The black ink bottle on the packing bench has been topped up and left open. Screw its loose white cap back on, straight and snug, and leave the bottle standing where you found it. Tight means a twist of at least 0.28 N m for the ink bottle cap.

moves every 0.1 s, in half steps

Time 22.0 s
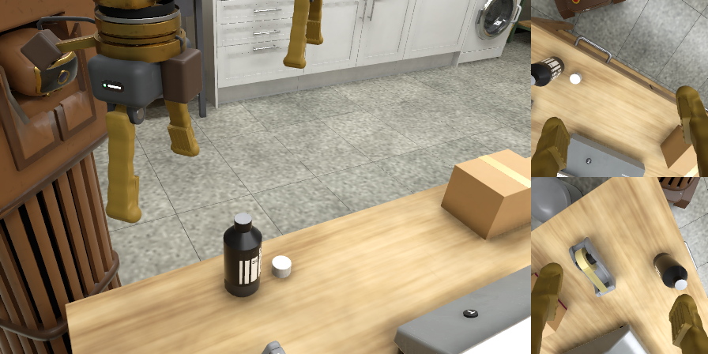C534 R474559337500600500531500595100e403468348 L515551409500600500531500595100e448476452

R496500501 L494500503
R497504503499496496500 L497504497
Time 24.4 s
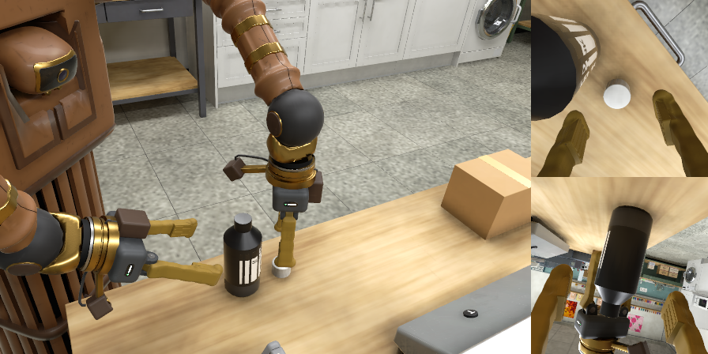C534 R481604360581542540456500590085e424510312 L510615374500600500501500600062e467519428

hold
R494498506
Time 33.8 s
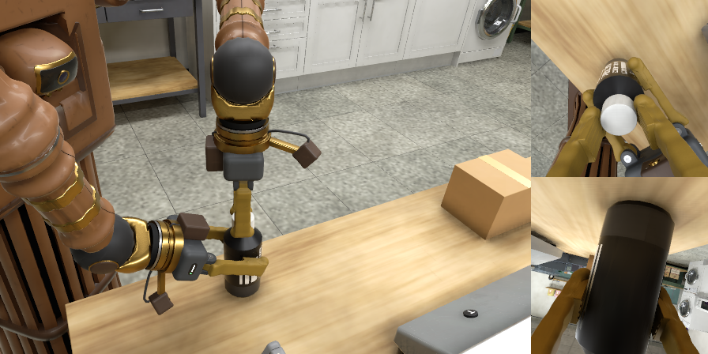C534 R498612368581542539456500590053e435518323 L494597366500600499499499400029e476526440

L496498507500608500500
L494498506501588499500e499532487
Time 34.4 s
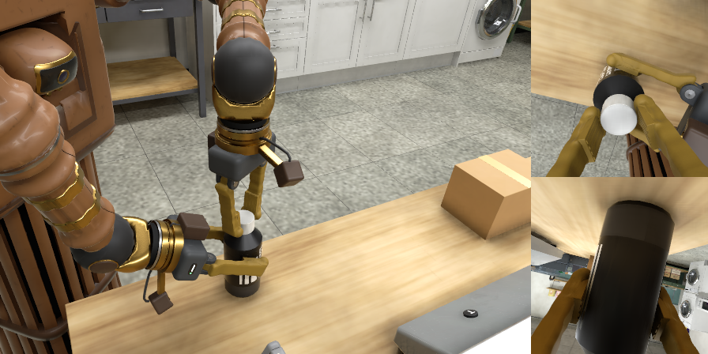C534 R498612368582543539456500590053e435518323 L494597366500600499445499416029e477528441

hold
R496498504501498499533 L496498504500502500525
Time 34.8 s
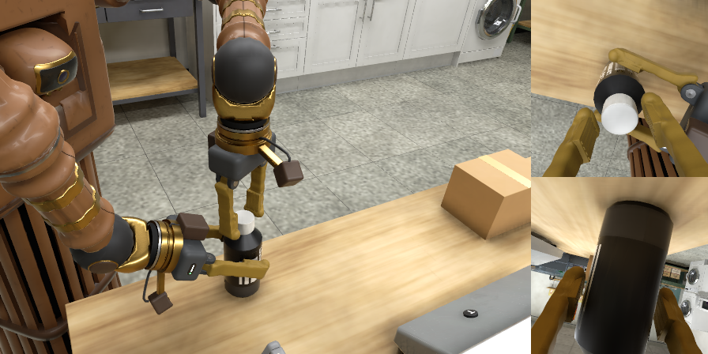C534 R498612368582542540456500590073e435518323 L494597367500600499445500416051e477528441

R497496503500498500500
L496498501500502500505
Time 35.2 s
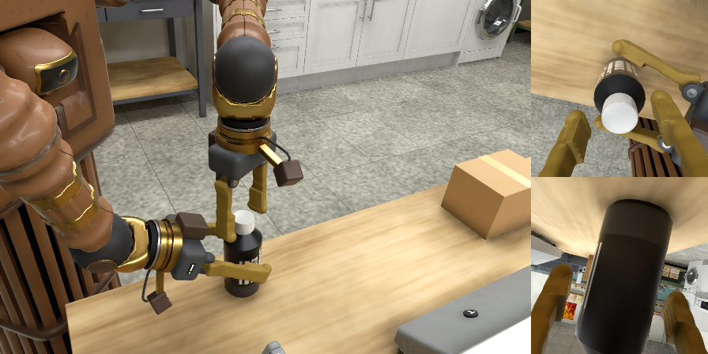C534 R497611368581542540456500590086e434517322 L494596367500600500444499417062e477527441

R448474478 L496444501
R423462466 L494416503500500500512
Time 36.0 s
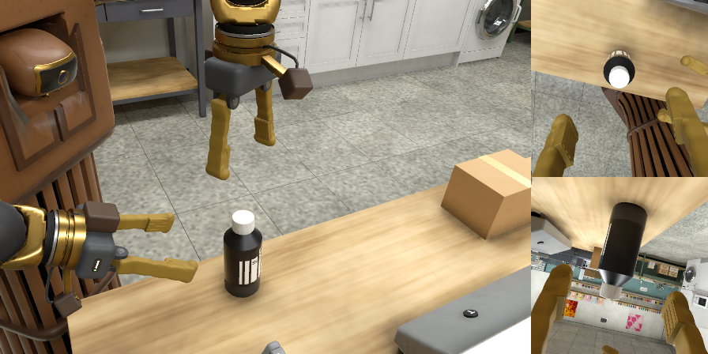C534 R474599356581542540456500590086e417505309 L493570367500600499444499417084e474514442

hold
R496498501
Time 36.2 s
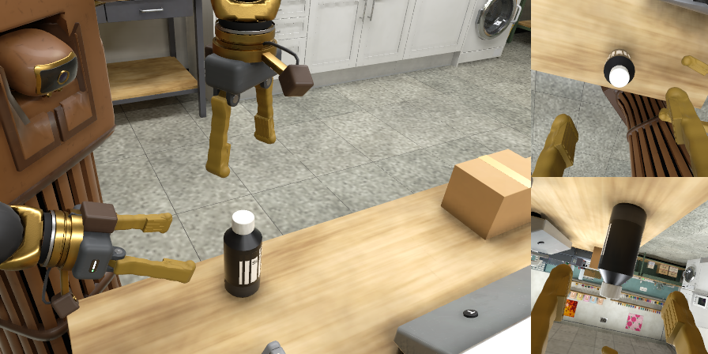C534 R473599356581542540456500590086e417505309 L493569367500600499444499417084e474514442

hold
hold
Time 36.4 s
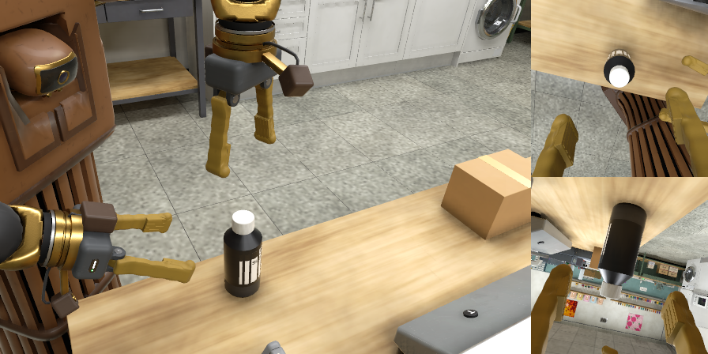C534 R473599356581542540456500590086e417504309 L493569367500600500444499417084e474514442

hold
hold
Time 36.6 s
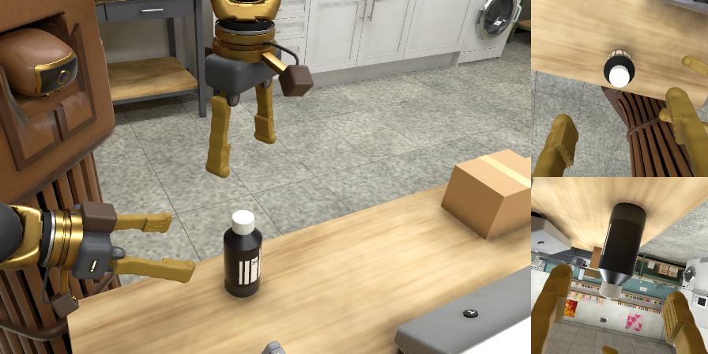C534 R473599356581542540456500590086e417504309 L493569367500600500444499417084e474514442

hold
L494500503
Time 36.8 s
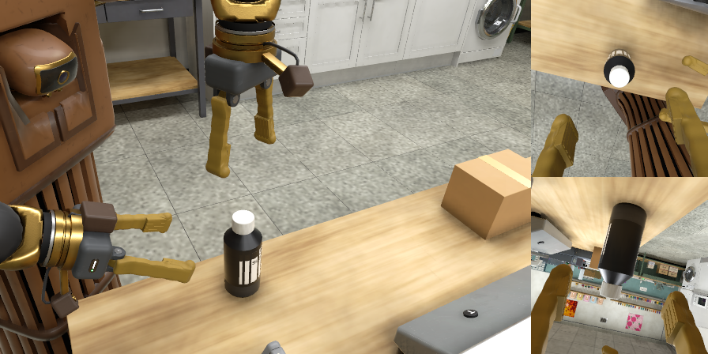C534 R473599356581542540456500590086e417504309 L493569367500600500444499417084e474514442

hold
hold
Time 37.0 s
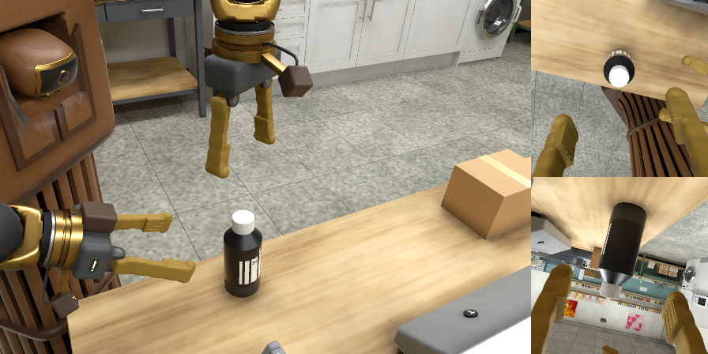C534 R473599356581542540456500590086e417504309 L493569367500600500444499417084e474514442

hold
hold
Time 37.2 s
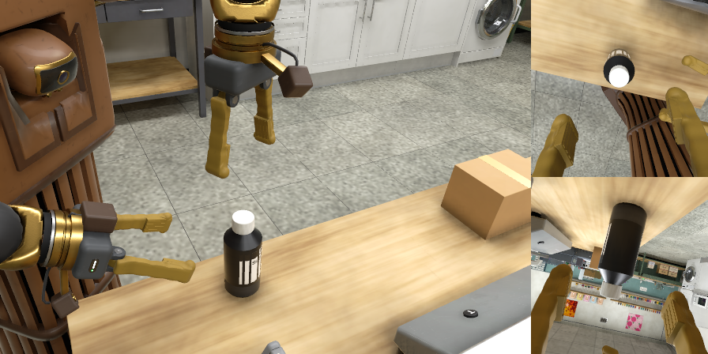C534 R473599356581542540456500590086e417504309 L493569367500600500444499417084e474514442

hold
hold
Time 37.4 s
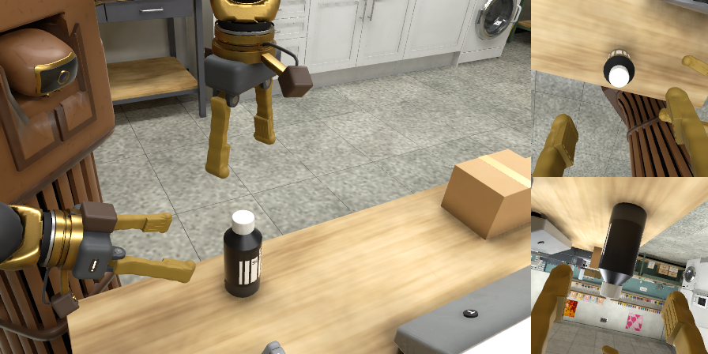C534 R473599356581542540456500590086e417504309 L493569367500600500444499417084e474514442

hold
hold
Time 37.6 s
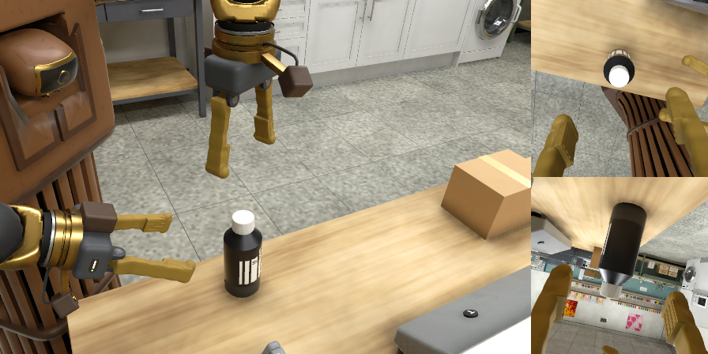C534 R473599356581542540456500590086e417504309 L493569367500600500444499417084e474514442

hold
hold
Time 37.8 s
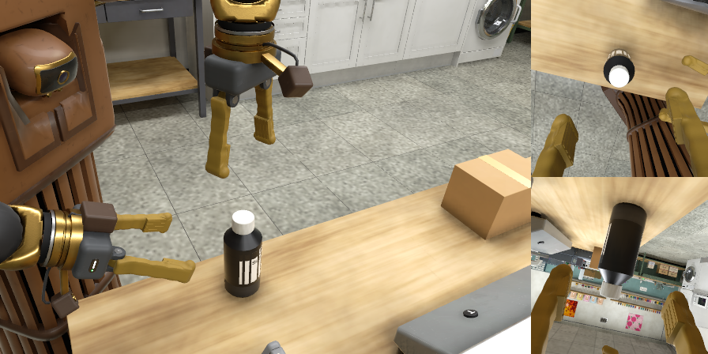C534 R473599356581542540456500590086e417504309 L493569367500600500444499417084e474514442

hold
hold
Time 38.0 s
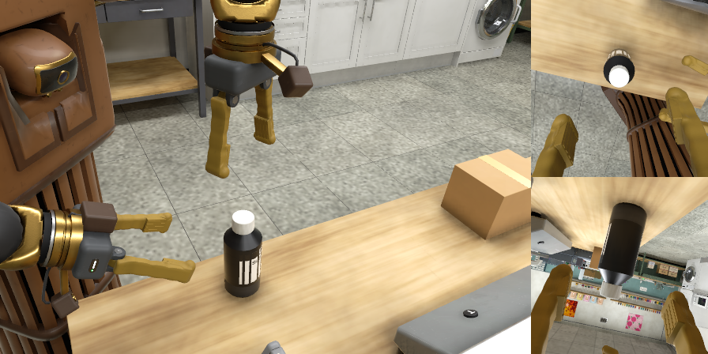C534 R473599356581542540456500590086e417504309 L493569367500600500444499417084e474514442

done
